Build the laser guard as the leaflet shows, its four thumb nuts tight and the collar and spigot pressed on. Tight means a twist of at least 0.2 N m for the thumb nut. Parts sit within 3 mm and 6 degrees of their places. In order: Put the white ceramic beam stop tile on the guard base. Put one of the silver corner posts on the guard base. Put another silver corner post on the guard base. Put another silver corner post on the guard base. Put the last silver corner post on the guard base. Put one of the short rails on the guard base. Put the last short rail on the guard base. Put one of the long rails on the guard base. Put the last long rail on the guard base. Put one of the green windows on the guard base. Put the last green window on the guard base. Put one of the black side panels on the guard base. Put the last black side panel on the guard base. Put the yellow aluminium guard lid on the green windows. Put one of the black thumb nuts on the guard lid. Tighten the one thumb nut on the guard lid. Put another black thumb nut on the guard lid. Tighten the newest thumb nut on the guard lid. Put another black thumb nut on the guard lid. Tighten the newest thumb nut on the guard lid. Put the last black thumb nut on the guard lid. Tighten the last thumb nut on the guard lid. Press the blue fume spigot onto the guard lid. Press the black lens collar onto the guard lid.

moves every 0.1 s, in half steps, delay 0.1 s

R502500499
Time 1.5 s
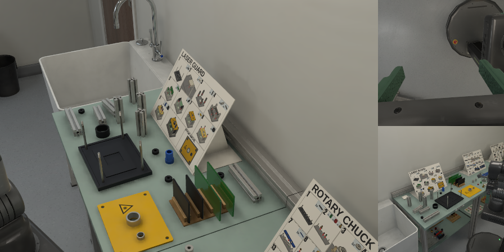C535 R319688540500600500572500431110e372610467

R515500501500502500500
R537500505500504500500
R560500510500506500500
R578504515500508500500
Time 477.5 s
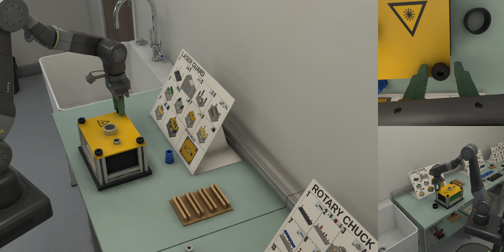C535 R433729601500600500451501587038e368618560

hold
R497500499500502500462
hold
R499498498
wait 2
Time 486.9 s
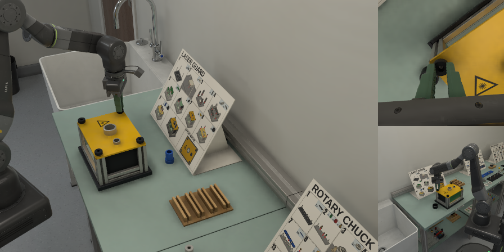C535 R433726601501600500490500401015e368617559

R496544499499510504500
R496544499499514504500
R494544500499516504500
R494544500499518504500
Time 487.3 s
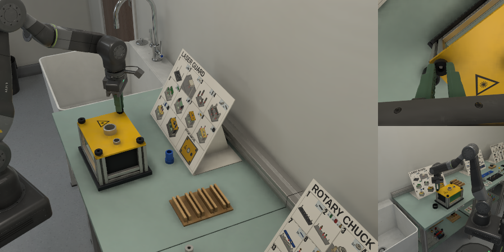C535 R433726601501600500486500401015e368617559

R494544500499518504500
R493544498499518504500
R493544498499518504500
R493546498499518504500
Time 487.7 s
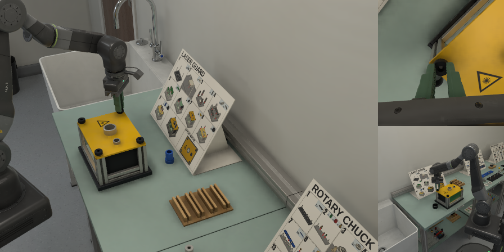C535 R433726601500600500475500403015e368617559

R494546500499518504500
R494546500499518504500
R494546500499518504500
R492546501499518504500
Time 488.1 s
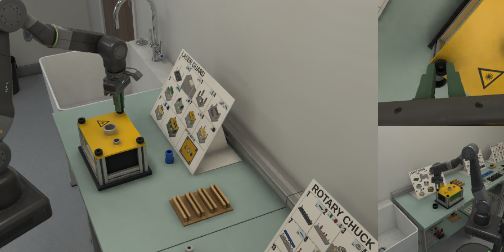C535 R433726601500600500465500406015e368617559

R492544501499518503500
R492544501499518503500
R494544500499518504500
R494544500499518504500
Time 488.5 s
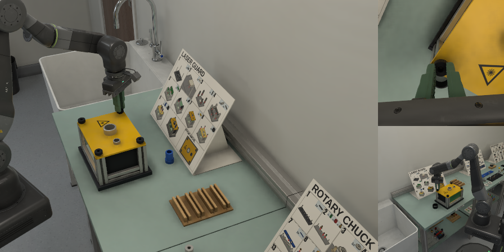C535 R433726601500600500455500411015e368617559

hold
hold
R494524500
R491506499499504503500
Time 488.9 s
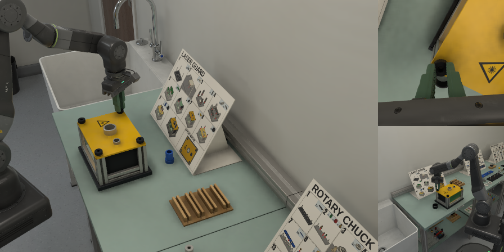C535 R433726601500600500450500413015e368617559

R483484493500498500500
R470466486500488500500
R460468479502478499500
R450488474500468500500
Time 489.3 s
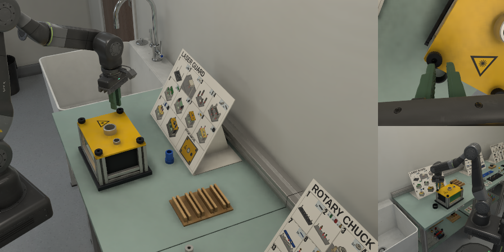C535 R429721599500600500455500411016e364616556

R443500472500464500500
R441502473500464500500
R443502474500464500500
R445500473500464500500
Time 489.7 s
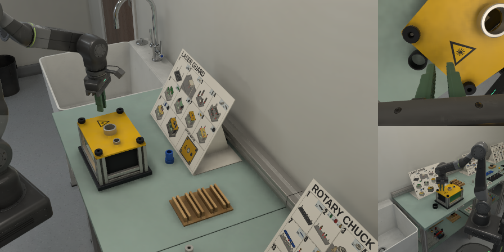C535 R418721594500600500477501403016e355612548

R445500473500464500500
R443500474500464500500
R450500476499468503500
R460502481499474503500
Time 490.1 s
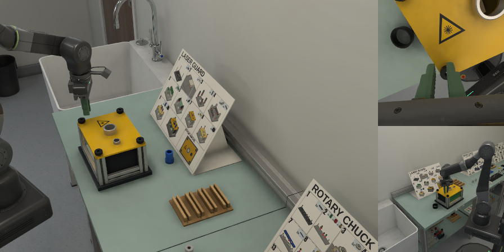C535 R405721587501600501507500400016e347610540

R475514489500486500500
R488522495500496500500
R496516499
hold
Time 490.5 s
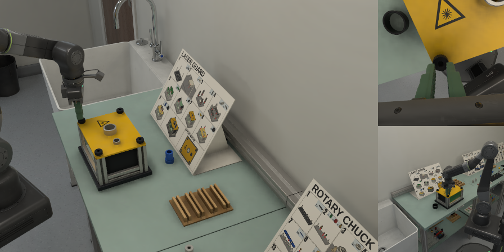C535 R401724585500600500516500401016e344610537

R499502498
hold
hold
R501504502
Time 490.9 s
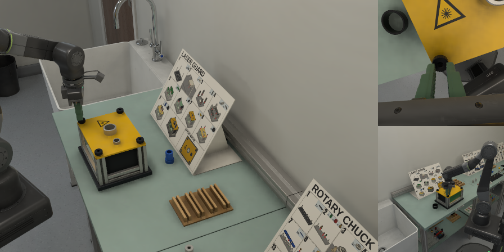C535 R400724585500600500516500401016e344610537

R501508504
R501512502
R500516500
R499518498
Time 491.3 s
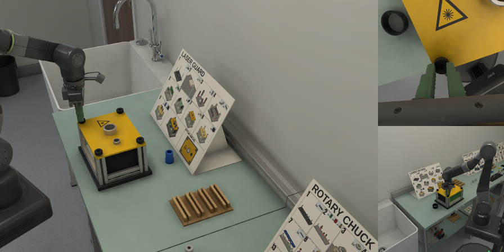C535 R401726586500600500516500401016e345610538

R499524496498500501500
R497532497
R499538496499500503500
R499540496499506504500
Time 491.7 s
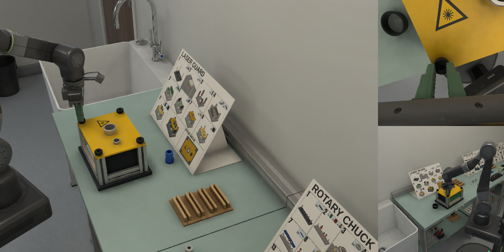C535 R401726586501600500516500401016e346610539

R499540496499510504500
R499540496499514503500
R499540496499516503500
R499540496499516503500
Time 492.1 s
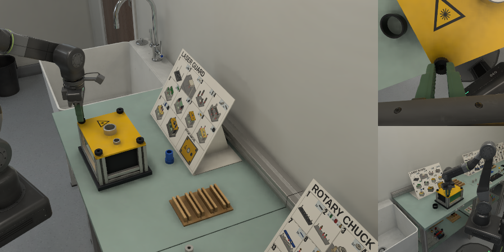C535 R401726586501600499510499400016e346610539

R499540496499518503500
R497540497499518503500
R497540497499518504500
R497540497499516504500
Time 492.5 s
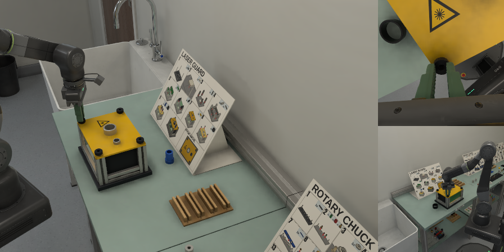C535 R401726586501600499499499400016e346610540

R497540497499516503500
R497540497499518503500
R498540494499518503500
R496540495499518503500
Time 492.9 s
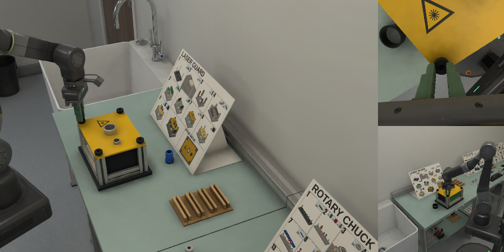C535 R401726586500600499491499400016e346610540

R496540495499518503500
R496540495499518504500
R496540495499518504500
R496540495499518503500
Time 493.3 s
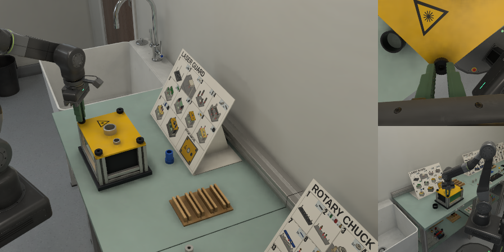C535 R401726586500600500479500402016e346610539

R496540495499518503500
R495540497499518503500
R495540497499518503500
R495540497499518503500
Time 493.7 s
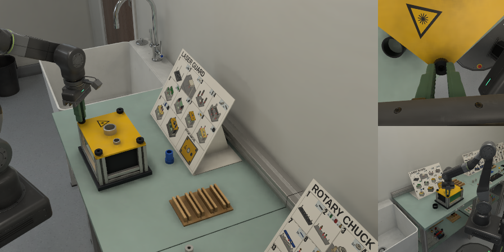C535 R401726586500600500469500405016e346610539

R495540497499516503500
hold
R493540498499506503500
hold
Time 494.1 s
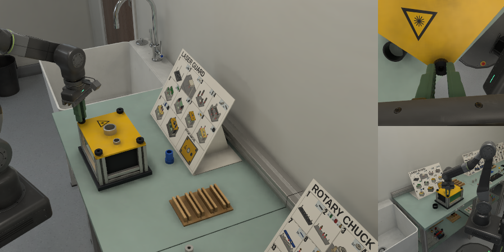C535 R401726586501600500462500407016e346610539

hold
R495524497
R497506497
R504484486501502502500
R512466471
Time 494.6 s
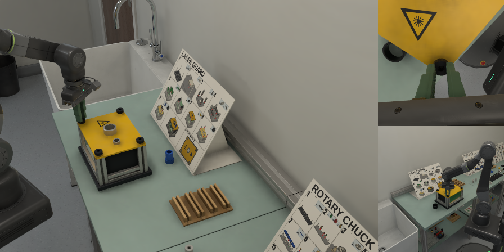C535 R401726586500600499461500408016e345611539

R520470452502500499500
R526488437
R530500431500498500500
R530504431
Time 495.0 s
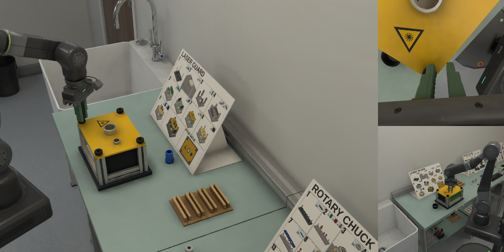C535 R404721578500600500461500408016e342610533

R530504431
R530504431497498499500
R532502431497496499500
R532502431
